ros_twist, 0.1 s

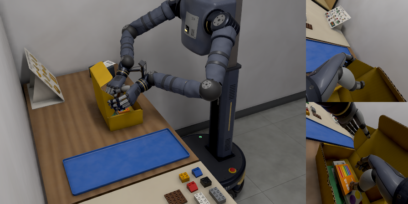R 565 43 873, 25 22 -94, 70 63 33, 47, tips 15 16 125, 21 78 125, 4 78 125, -12 79 122, -28 80 109. L 626 176 986, 91 -36 -20, -36 -93 7, 57, tips 15 -11 125, 21 -84 125, 4 -82 125, -12 -83 122, -29 -88 109. Base. Camera 942 1439 1733, -32 -79 -52, -91 41 -5

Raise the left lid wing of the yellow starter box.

right_twist: {linear: {x: 0.000, y: 0.000, z: 0.000}, angular: {x: 0.00, y: 0.00, z: 0.00}}
right_gripper: {position: 0.051}
right_thumb: {thumb_x: -0.002, thumb_y: -0.009, thumb_z: -0.002}
right_index: {index_x: 0.000, index_y: 0.000, index_z: 0.000}
right_middle: {middle_x: 0.000, middle_y: 0.000, middle_z: 0.000}
right_ring: {ring_x: 0.000, ring_y: 0.000, ring_z: 0.000}
right_little: {little_x: 0.000, little_y: 0.000, little_z: 0.000}
left_twist: {linear: {x: -0.079, y: -0.056, z: -0.001}, angular: {x: -0.12, y: 0.00, z: -0.54}}
left_gripper: {position: 0.056}
left_thumb: {thumb_x: 0.000, thumb_y: 0.000, thumb_z: 0.000}
left_index: {index_x: 0.000, index_y: 0.000, index_z: 0.000}
left_middle: {middle_x: 0.000, middle_y: 0.000, middle_z: 0.000}
left_ring: {ring_x: 0.000, ring_y: 0.000, ring_z: 0.000}
left_little: {little_x: 0.009, little_y: -0.002, little_z: 0.002}
cmd_vel: {linear: {x: 0.000, y: 0.000}, angular: {z: 0.00}}
